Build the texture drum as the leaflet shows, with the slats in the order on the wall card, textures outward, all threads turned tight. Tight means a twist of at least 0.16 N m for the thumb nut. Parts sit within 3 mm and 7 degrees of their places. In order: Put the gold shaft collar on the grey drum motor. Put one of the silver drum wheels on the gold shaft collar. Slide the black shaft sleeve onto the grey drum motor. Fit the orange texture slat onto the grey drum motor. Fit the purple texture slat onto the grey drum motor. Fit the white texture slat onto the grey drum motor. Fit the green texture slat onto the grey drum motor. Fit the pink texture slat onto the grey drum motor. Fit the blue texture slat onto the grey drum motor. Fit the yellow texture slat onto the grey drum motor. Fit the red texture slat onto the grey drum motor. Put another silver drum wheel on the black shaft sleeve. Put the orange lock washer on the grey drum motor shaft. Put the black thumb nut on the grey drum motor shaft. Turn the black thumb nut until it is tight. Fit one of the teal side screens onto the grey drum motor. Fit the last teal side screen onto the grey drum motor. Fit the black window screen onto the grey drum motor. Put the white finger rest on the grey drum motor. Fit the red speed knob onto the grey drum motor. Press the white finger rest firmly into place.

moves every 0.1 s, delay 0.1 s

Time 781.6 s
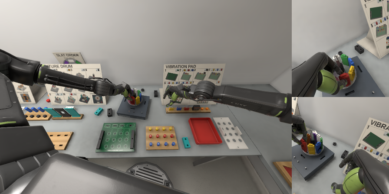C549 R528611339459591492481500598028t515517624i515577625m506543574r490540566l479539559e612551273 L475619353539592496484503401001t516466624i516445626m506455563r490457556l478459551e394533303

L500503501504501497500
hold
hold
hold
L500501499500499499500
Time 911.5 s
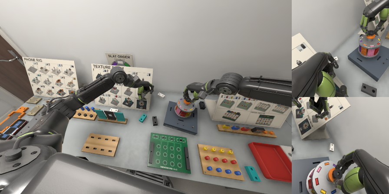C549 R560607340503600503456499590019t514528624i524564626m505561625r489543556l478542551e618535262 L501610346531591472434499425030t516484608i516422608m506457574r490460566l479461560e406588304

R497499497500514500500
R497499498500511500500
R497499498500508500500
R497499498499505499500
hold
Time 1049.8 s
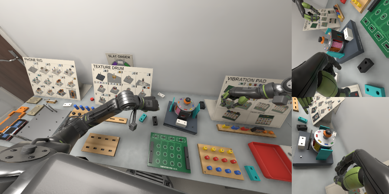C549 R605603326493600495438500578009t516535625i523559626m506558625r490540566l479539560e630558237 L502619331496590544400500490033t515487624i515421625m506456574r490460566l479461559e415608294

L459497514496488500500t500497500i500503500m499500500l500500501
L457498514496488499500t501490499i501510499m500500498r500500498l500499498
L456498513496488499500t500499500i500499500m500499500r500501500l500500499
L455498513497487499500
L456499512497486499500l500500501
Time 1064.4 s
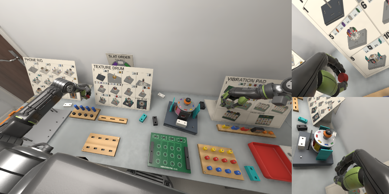C549 R605604326493600495438500578009t516535625i523559626m506558625r490540566l479539560e630559237 L393629365486599501496500400018t515471624i523438626m506438625r490457556l478458551e378586268

L511484472499508499500
L516486474499507499500
L525490479499507500500
L534494484499507500500
L542496486500508500500
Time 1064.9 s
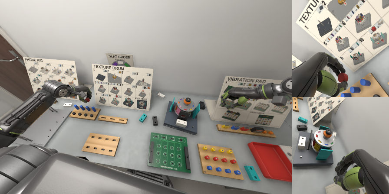C549 R605604326493600495438500578009t516535625i523559626m506558625r490540566l479539560e631559237 L403623352486599502482500402018t515471624i523438626m506438625r490457556l478458551e375583258

L547496487500509500500
L549497487500508499500
L549498487500508499500
L548499487500509500500
L547499487500509500500
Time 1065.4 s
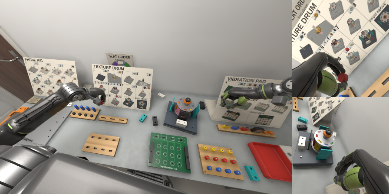C549 R605604326493600495438500578009t516535625i523559626m506558625r490540566l479539560e630559237 L428622345487599505466500406018t515471624i523438626m506438625r490457556l478458551e375583263

L548498486500509499500
L547497486500508499500
L547497486500508499500
L547498487500509500500
L547498487500509500500
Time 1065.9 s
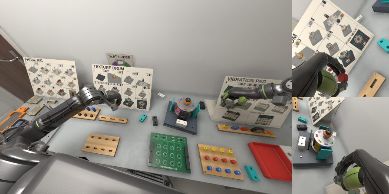C549 R605604326493600495438500578009t516535625i523559626m506558625r490540566l479539560e630559237 L455621338488599507452500412018t515471624i523438626m506438625r490457556l478458551e384592274

L547497487500509499500
L548497487500509499500
L548498487500508500500
L547498487500508500500
L546498486500509499500
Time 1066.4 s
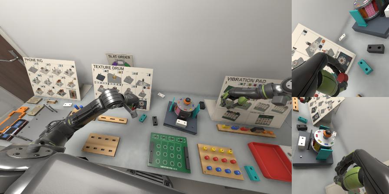C549 R605604326493600495438500578009t516535625i523559626m506558625r490540566l479539560e630559237 L481620332489599509438500421018t515471624i523438626m506438625r490457556l478458551e403605287

L545498485500509499500
L546498483499509499500
L547499482499509499500
L546500481500510499500
L545501480500510499500
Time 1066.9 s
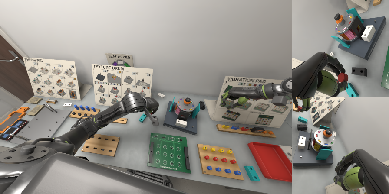C549 R605604326493600495438500578009t516535625i523559626m506558625r490540566l479539560e630559237 L507620323491599509425500433018t515471624i523438626m506438625r490457556l478458551e426611296

L544501479499509499500
L544501480499509499500
L545501481499510499500e534492513
L545500482499510499500e533488513
L544500483500509499500e536492505
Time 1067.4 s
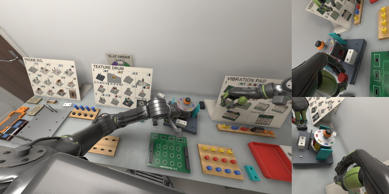C549 R605604326493600495438500578009t516535625i523559626m506558625r490540566l479539560e630558237 L532621313493599509414499448018t515471624i523438626m506438625r490457556l478458551e447611300

L543501483500509498500
L540503484499508499500
L536504488499506499500e528492499
L535506491500506499500e524485506
L532508494500505499500t501485496e520480512
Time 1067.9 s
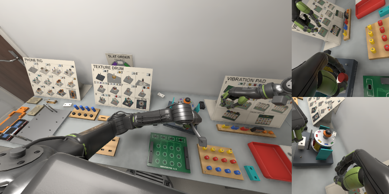C549 R605604326493600495438500578009t516535625i523559626m506558625r490540566l479539560e629559237 L555623305495599509408499461018t515471624i523438625m506438625r490457556l478458551e465607301

L528508498500503499500e517478513
L519507503500502499500e511480512
L512507507e505483511
L507509510500501499500e502486510
L505509512e501486509
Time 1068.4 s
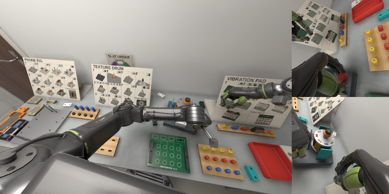C549 R605604326493600495438500578009t516535625i523559626m506558625r490540566l479539560e629558237 L568628307496599510406500466018t515471624i523438625m506438625r490457556l478458551e472596307

L503508512e501486509
L502507511e501487508
L500504507e501493504
L499500502e501498501
L499499499
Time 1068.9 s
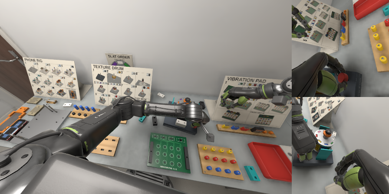C549 R605604326493600495438500578009t516535625i523559626m506558625r490540566l479539560e629558237 L570632312496599509406500467018t515471624i523438625m506438625r490457556l478458551e472590311

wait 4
L498499499
hold
hold
hold
L498500500e500497502
L497501501e499494503
L497502501500500499500e499494504
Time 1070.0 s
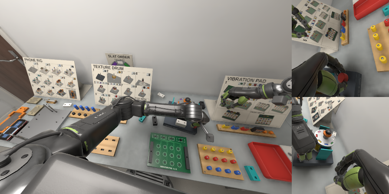C549 R605604326493600495438500578009t516535625i523559626m506558625r490540566l479539560e629558237 L569632312497599509406500467018t515471624i523438625m506438625r490457556l478458551e472590312

L497502501e499495504
L497502501e499498502
L498501501
L499501500500500499500
hold
